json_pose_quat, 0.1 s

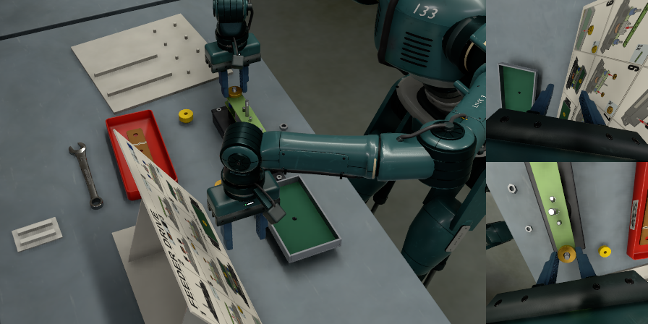R 390 -209 110, -1 0 -100, 100 -8 -1, 33. L 578 222 158, 0 -1 -100, 100 -8 0, 50. Base. Camera 933 973 1128, -31 -65 -69, -90 44 -2
{"right": {"position": [0.390, -0.209, 0.110], "rotation": [0.003, -0.736, -0.677, 0.004], "gripper": 0.033}, "left": {"position": [0.578, 0.222, 0.158], "rotation": [0.002, 0.733, 0.680, -0.003], "gripper": 0.050}, "base": [0.000, 0.000, 0.000]}

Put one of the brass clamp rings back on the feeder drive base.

{"right": {"position": [0.390, -0.209, 0.103], "rotation": [0.002, -0.736, -0.677, 0.003], "gripper": 0.000}}
